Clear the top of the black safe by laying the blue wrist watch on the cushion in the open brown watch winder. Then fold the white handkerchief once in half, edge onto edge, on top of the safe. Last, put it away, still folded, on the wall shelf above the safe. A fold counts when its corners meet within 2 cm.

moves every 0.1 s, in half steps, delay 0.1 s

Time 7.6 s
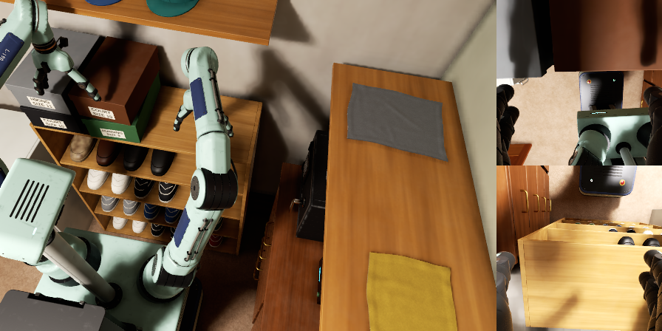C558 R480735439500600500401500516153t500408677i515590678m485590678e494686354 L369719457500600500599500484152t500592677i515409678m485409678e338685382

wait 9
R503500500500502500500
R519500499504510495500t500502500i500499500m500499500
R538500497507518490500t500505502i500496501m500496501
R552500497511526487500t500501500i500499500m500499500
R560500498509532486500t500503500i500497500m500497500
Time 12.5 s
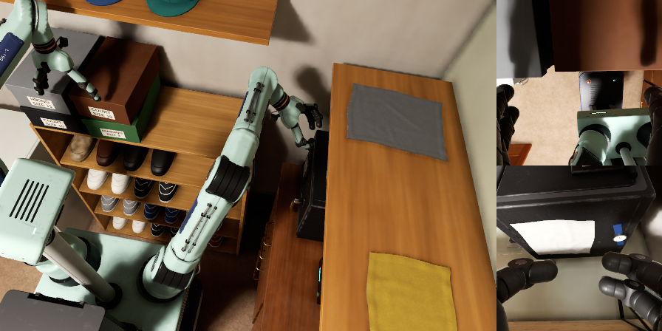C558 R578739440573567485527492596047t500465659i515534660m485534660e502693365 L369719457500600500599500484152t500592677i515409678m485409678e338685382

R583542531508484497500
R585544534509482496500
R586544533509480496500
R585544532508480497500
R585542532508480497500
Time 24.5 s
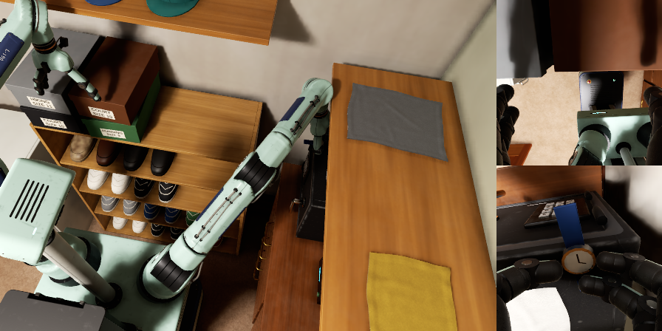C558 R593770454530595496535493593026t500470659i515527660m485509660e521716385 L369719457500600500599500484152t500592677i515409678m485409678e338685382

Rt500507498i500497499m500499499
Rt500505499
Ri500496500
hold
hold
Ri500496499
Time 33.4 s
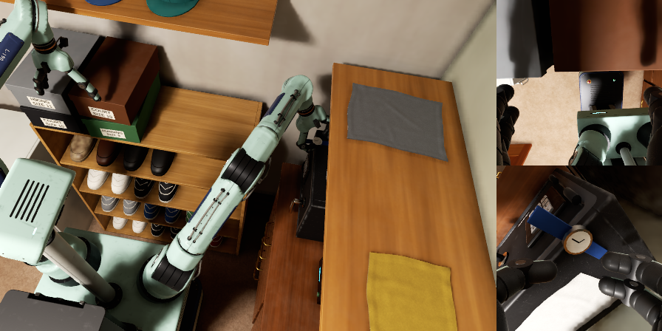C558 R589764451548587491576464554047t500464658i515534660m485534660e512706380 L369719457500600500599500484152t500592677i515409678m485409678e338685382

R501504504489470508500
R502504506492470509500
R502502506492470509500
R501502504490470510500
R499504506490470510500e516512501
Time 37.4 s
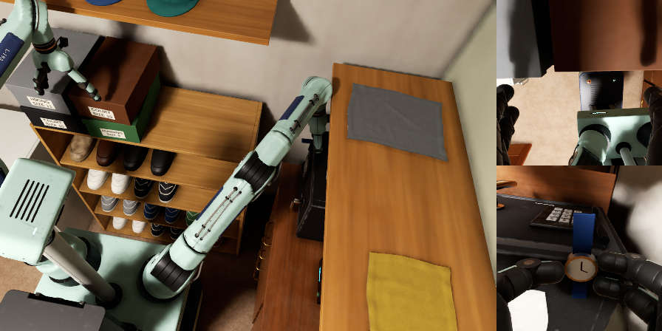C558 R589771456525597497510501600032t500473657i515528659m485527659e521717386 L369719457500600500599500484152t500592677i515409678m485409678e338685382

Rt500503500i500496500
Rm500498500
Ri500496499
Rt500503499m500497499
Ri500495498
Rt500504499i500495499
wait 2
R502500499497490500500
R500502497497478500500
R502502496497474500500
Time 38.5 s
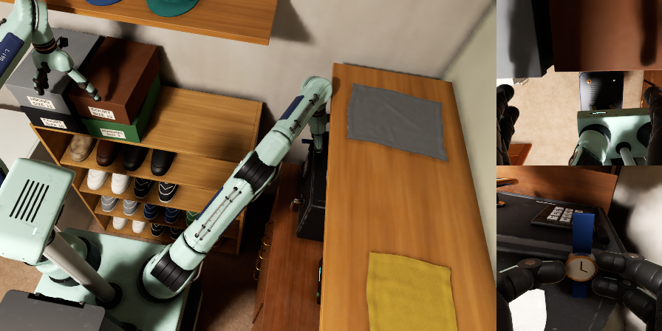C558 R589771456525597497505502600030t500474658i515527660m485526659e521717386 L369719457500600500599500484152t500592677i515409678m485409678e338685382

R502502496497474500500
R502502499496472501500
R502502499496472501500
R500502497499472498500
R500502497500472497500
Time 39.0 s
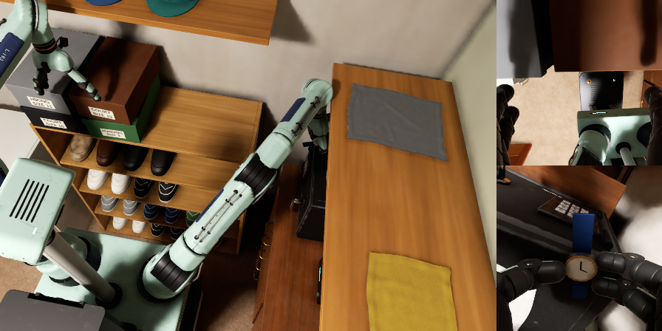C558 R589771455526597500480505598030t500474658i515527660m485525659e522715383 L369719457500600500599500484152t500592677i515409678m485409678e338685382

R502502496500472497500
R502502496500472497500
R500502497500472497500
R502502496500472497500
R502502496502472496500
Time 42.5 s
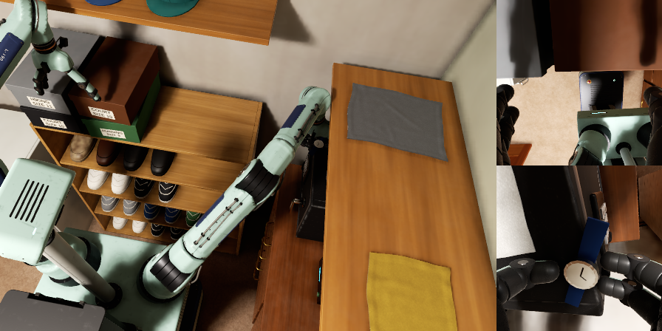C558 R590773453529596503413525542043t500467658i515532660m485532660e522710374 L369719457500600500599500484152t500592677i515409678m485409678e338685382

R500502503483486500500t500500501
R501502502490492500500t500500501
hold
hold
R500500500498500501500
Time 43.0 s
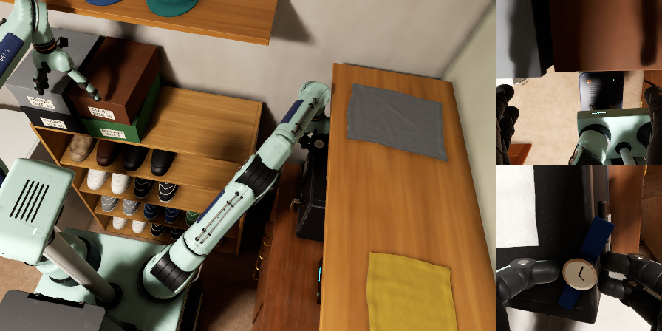C558 R590773453529596496409529530043t500467658i515532660m485532660e522715381 L369719457500600500599500484152t500592677i515409678m485409678e338685382

Rt500499501
R500502500
Rt500501501i500499500m500499500
R498500501
R497500500t500503500m500498500 L500500500
R496500501t500502500m500499500
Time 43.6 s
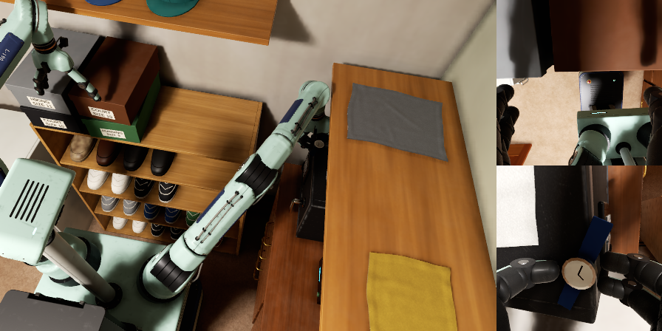C558 R590773453529596495409529530042t500467659i515531660m485531660e522715382 L369719457500600500599500484152t500592677i515409678m485409678e338685382

R496498501t500503498i500498499m500498499
Rt500505498i500496499m500496499
hold
Rt500504499i500496499m500497499
Ri500496499m500498499
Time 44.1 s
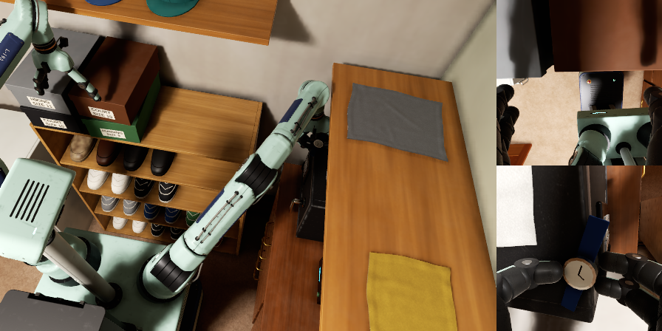C558 R589773453528596495409528530035t500471657i515529659m485528659e522715382 L369719457500600500599500484152t500592677i515409678m485409678e338685382

Rt500503500m500498500
Ri500497500m500498500
Rm500498500
Rt500503500i500497500m500497500
hold
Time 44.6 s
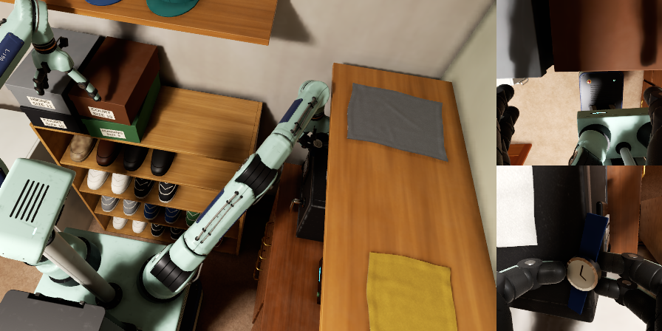C558 R589773453528596495409528530029t500474657i515525659m485526659e522715382 L369719457500600500599500484152t500592677i515409678m485409678e338685382

Rt500503499
Rt500503499i500498499m500497499
hold
Ri500498500m500497499
R500500500t500502500i500498500m500496499
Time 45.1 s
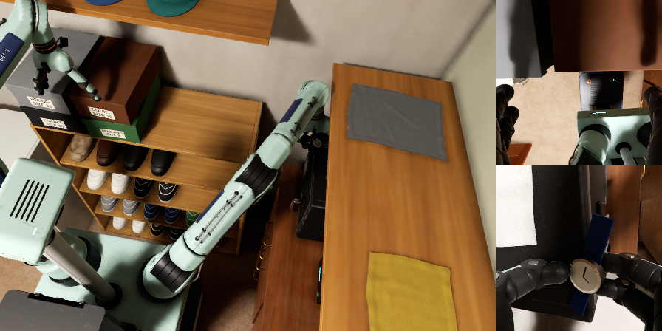C558 R589773453528596495409528530023t500478657i515523658m485524659e522715382 L369719457500600500599500484152t500592677i515409678m485409678e338685382

hold
Rt500501500m500497499
Rt500499500i500501500m500499500
Rm500501500
R502498499t500498500i500502500
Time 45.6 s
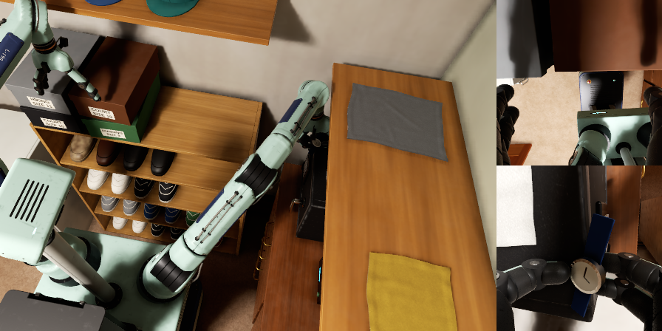C558 R589773453528596495409528530022t500478657i515522659m485523659e522715382 L369719457500600500599500484152t500592677i515409678m485409678e338685382

Rt500498500i500502500m500502500
Rt500498500i500502500m500502500
hold
hold
hold
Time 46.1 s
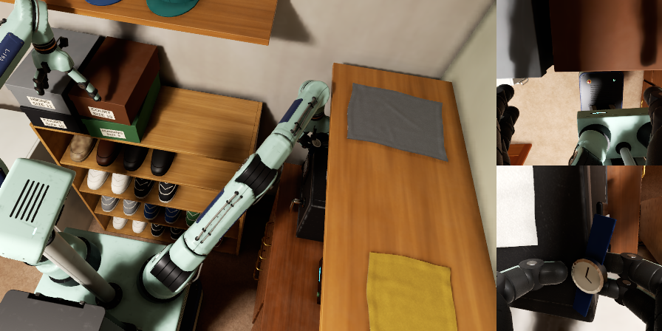C558 R589773453528596495409529530027t500476657i515525659m485526660e522715382 L369719457500600500599500484152t500592677i515409678m485409678e338685382

Rt500497500i500503500m500503500
hold
R498498501t500497500
hold
hold
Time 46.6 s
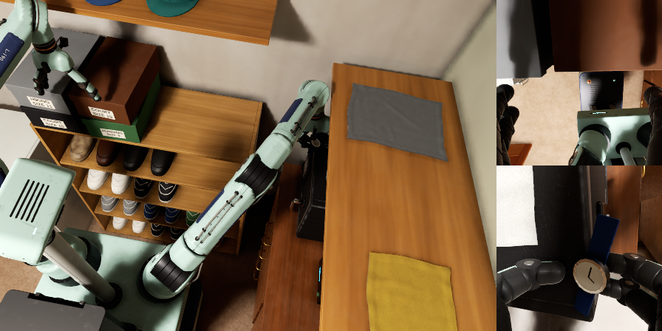C558 R589773453528596495409528530033t500473656i515528659m485529660e522715382 L369719457500600500599500484152t500592677i515409678m485409678e338685382

hold
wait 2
Rt500496501i500503500m500503500
R500498500t500495502i500504501m500504500
Rt500495502
hold
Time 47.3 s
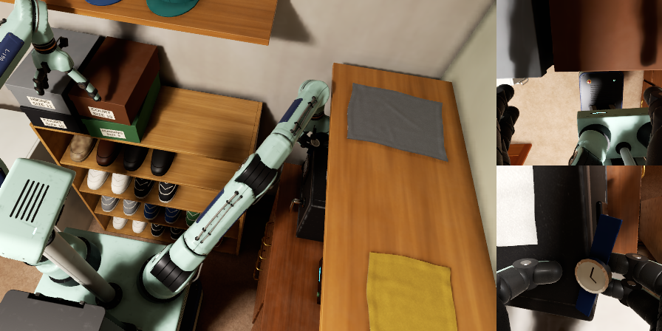C558 R589772453528596495409528530040t500469658i515531660m485532660e522715382 L369719457500600500599500484152t500592677i515409678m485409678e338685382

Ri500501500
Rt500499500i500501500
Rt500498500i500502500m500501500
R499498498
Rm500501500
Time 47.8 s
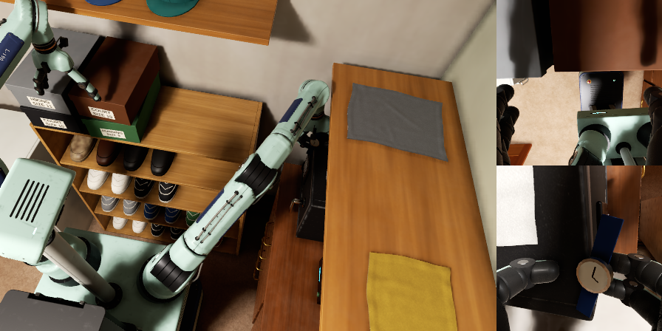C558 R589772453528596495409528530045t500466658i515533660m485533660e522715382 L369719457500600500599500484152t500592677i515409678m485409678e338685382

hold
R503500500
R507500500
R509500498
R506498498
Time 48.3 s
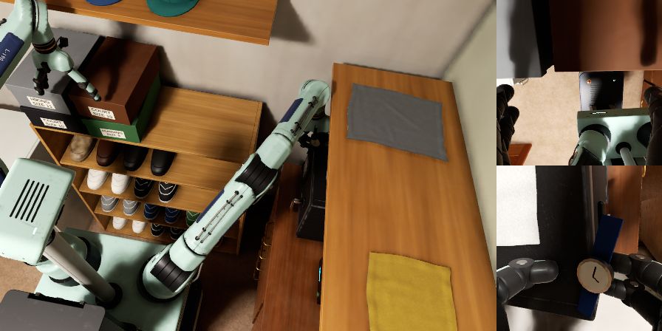C558 R590772453528596495409528530046t500465659i515534660m485534660e522715382 L369719457500600500599500484152t500592677i515409678m485409678e338685382

R506498498
R506498498
hold
hold
hold
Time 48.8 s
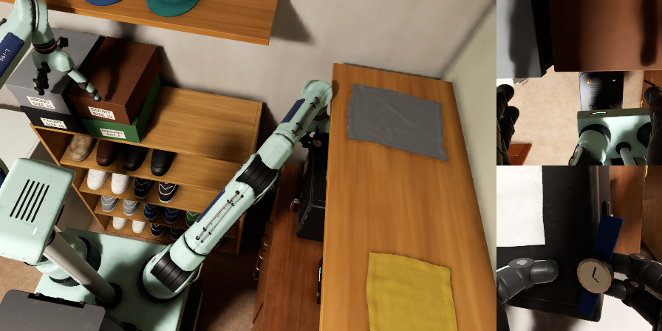C558 R591772452528596495409528530046t500465659i515534660m485534660e523716383 L369719457500600500599500484152t500592677i515409678m485409678e338685382

hold
R498494501494500492500
R497488502487500485500
R497486502487500482500
R498486501491502482500e487490502
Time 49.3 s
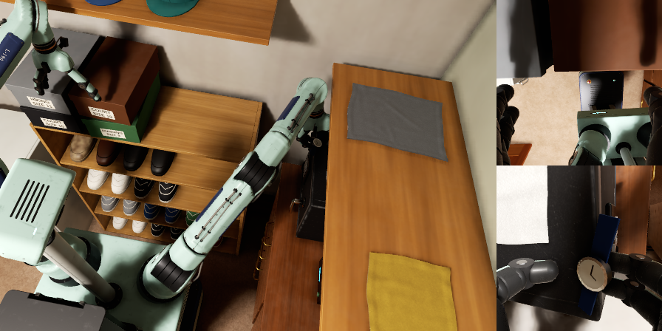C558 R591770453536593489412538528046t500465659i515534660m485534660e520715385 L369719458500600500599500484152t500592677i515409678m485409678e338685382

R499486498493502480500
R500488497493502480500m500499500
R499488498493504480500
R502490499493506480500
R503490498494504482500m500497499
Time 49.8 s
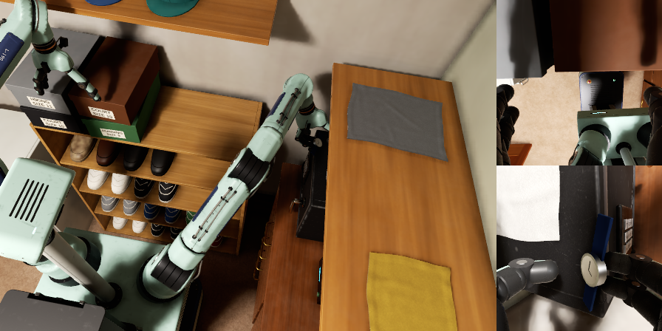C558 R591767452552584482421555527047t500465659i515534660m485534660e516712385 L369719457500600500599500484152t500592677i515409678m485409678e338685382

R502494499495502486500
R499496498496502491500
R499498498498502494500
hold
hold
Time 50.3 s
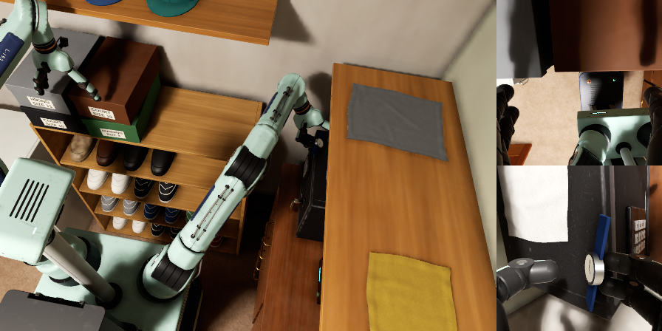C558 R592766452558579479426561527046t500465659i515534660m485533660e514711386 L369719458500600500599500484152t500592677i515409678m485409678e338685382

R500498500
hold
hold
Rt500499500
R500500500500500503500t500502500i500497500m500498500
R500502500502500506500t500500501i500499499m500499500
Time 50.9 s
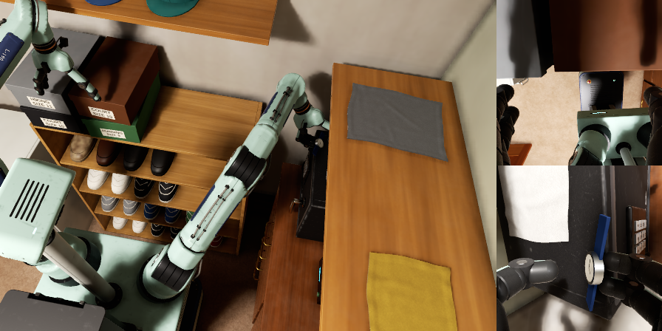C558 R592766452558579479426561527046t500465659i515534660m485533660e514711386 L369719457500600500599500484152t500592677i515409678m485409678e338685382

R500502500503500508500t500502499i500497499m500498499
R500502500505500511500t500501500i500498500m500498500
R500502500504500512500t500504500i500496501m500496501
R500502500504500512500t500506500i500496501m500496501
R498502501505500514500i500495500m500495500
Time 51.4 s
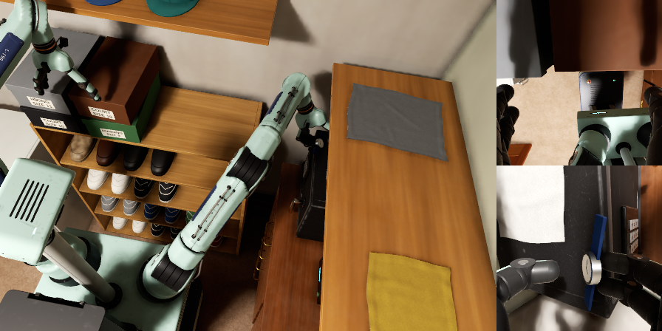C558 R592766452550584481421554529040t500468659i515530660m485530660e516713386 L369719457500600500599500484152t500592677i515409678m485409678e338685382

R500502500505500514500t500504500i500495500m500495500
R499502498505500514500i500495500m500495500
R497502500504500512500t500504500i500495500m500495500
R498500501505500511500t500503500i500495500m500495500
R500502500505500514500t500503500i500495500m500495500
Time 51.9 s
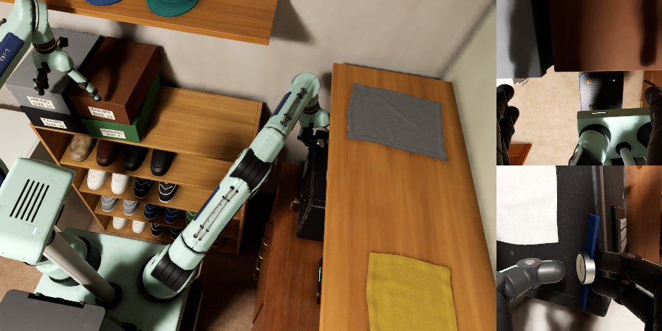C558 R591767452541590485415544531028t500473659i515524660m485524660e518715386 L369719457500600500599500484152t500592677i515409678m485409678e338685382

R500500500505500514500t500503500i500496500m500496500
R500502500504500512500t500503500
R500500500503502508500t500504500
Rt500500499i500498499m500498499
R500500500501500502500t500502499i500497499m500497499
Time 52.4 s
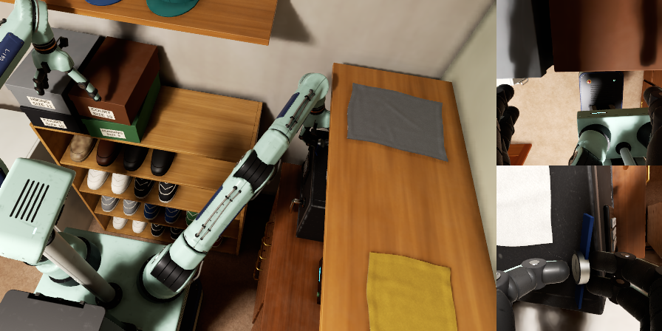C558 R591767452531594488412533533019t500478659i515519660m485519660e520718388 L369719457500600500599500484152t500592677i515409678m485409678e338685382

R500500500t500499500i500499500m500499500
Rt500502500i500499500m500499500
Ri500501500m500501500
Ri500501500m500501500
R502502499
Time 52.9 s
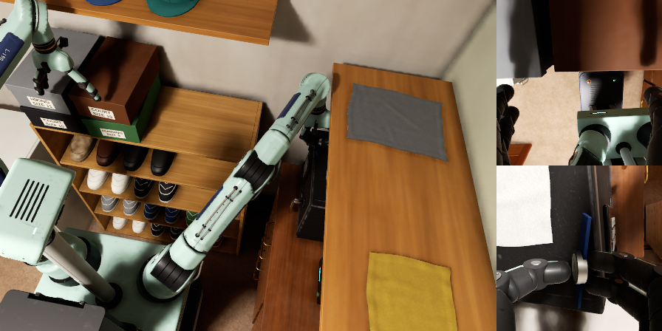C558 R591767452531595489411533533015t500480658i515517660m485518660e521718388 L369719457500600500599500484152t500592677i515409678m485409678e338685382

R502504499t500501500i500499500m500499500
R502506499i500499500
R502506499t500503499i500497499m500497499
R503506498t500501500i500499500m500499500
R503504498t500503499i500498499m500498499
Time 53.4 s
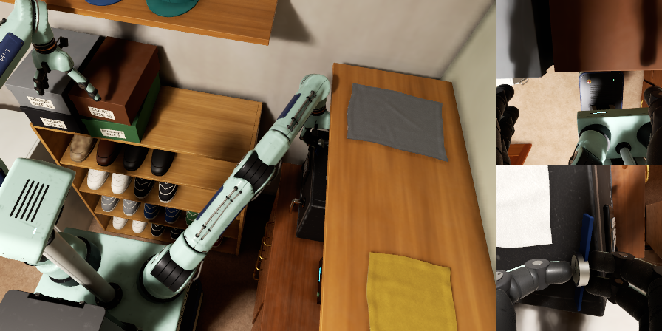C558 R591769452531594489411533533012t500482658i515516659m485517660e521718387 L369719457500600500599500484152t500592677i515409678m485409678e338685382

R502502499t500500501i500500501m500500501
hold
Rt500499501i500499501m500499501
Rt500501500i500499500m500499500
Rt500505498i500496498m500496498
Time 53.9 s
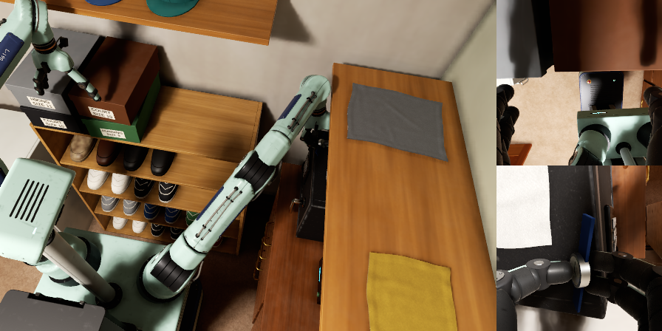C558 R592769452531595489411533533012t500482659i515516660m485516660e521718387 L369719457500600500599500484152t500592677i515409678m485409678e338685382

Rt500508496i500494497m500494497
Rt500508496i500493497m500493497
Rt500507496
Rt500507496
Rt500508496
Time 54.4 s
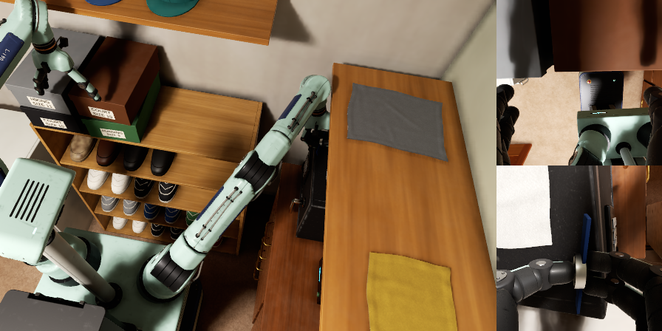C558 R592769452531595489411533533006t500485658i515513659m485513659e521718387 L369719457500600500599500484152t500592677i515409678m485409678e338685382

Ri500495498m500495498
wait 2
R496492501
R492482499499500498500
R489476498
R488476497499500498500
R490478497499500498500
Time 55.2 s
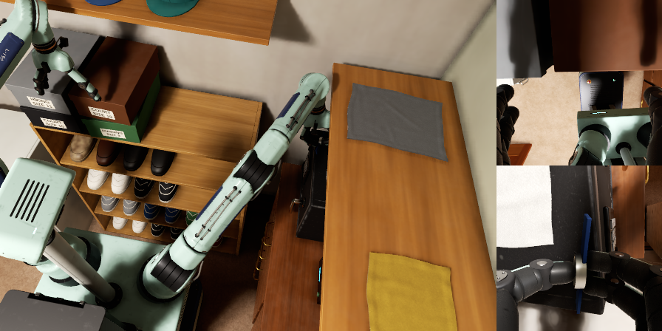C558 R590766452531594488412533533006t500485658i515513659m485513659e520717387 L369719457500600500599500484152t500592677i515409678m485409678e338685382

R492482499499500498500
R494490499499500498500
hold
hold
hold
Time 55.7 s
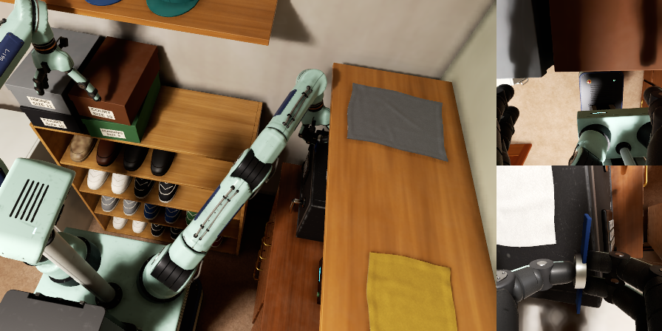C558 R589763451533594488412535532006t500485658i515513659m485513659e519715387 L369719457500600500599500484152t500592677i515409678m485409678e338685382

R492496486499500498500 L501500484
R485494469 L502500469
R477488445500502497500 L502498449
R473488430499504496500 L504498438
R471490420499504496500 L512498429502502499500t500496501i500503501m500503501
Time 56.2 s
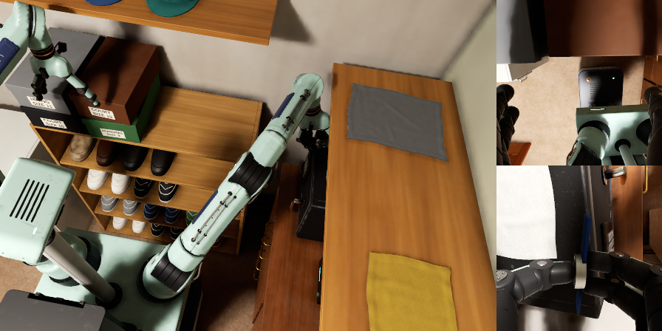C558 R585761441535593486413538533006t500485658i515513659m485513659e516705374 L370719448500600500599500484152t500592677i515409678m485409678e333684375

R473492413498504497500 L521496427504504499500t500499500i500502500m500502500
R478494399498508497500 L535494430508506497500t500497500i500502500m500502500
R481496390499510498500 L549494434512508496500t500495502i500504502m500504502
R480498385499512498500 L563494447514510495500t500499500i500501500m500501500
R479498384497512500500 L571490455517512493500t500498499i500504499m500504499
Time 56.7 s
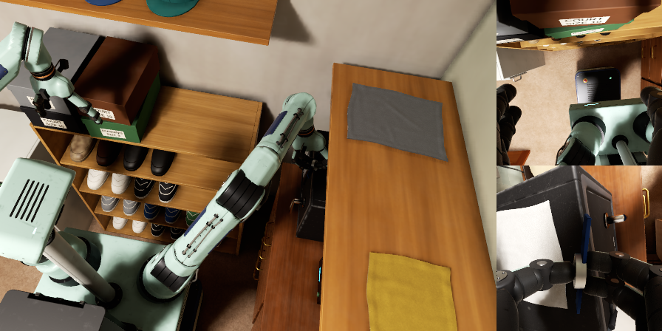C558 R579760418537591484417541538006t500485658i515513659m485513659e510694354 L378718432502600508598499479152t500587678i515413679m485413679e325684365

R480500385497510500500 L576490464518514491500t500496499i500506499m500506499
R480500385498512501500 L577490466518514491500t500492499i500508499m500508499
R482504384498516501500 L580490466520514493500t500490500i500510500m500510500
R484510387497520500500 L579490469521514492500t500491500i500510500m500510500
R489516397497524500500 L579490469520514490500t500492500i500511500m500511500
